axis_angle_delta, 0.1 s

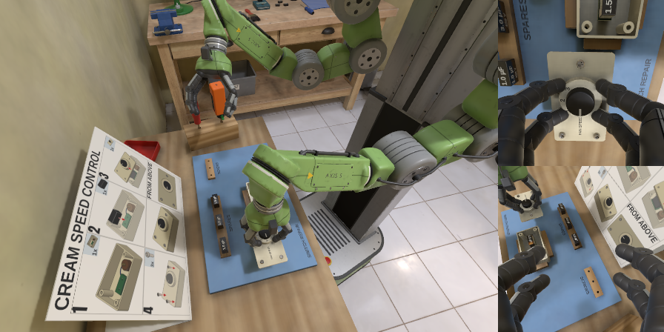R 493 -217 250, 43 56 -71, 79 -61 0, 74, tips 18 -45 146, 18 45 147, -18 46 147, -18 -45 146. L 512 93 86, -1 -1 -100, -96 29 0, 30, tips 19 22 146, 18 -24 146, -18 -21 146, -18 20 146. Base. Camera 669 302 655, -31 -56 -77, -86 50 -2

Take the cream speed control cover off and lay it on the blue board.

right position: 0.0 0.0 0.0; gripper: 7.5; index: 0.0 0.0 0.0; middle: 0.0 0.0 0.0; ring: 0.0 0.0 0.0
left position: 0.6 1.1 -2.2; rotation: 0.67 -0.74 0.06 0.5; gripper: 1.5; thumb: 0.0 -1.7 -0.6; index: 0.0 2.6 -1.0; middle: 0.0 2.3 -0.9; ring: 0.0 -2.2 -0.9
base: 0.0 0.0 0.0
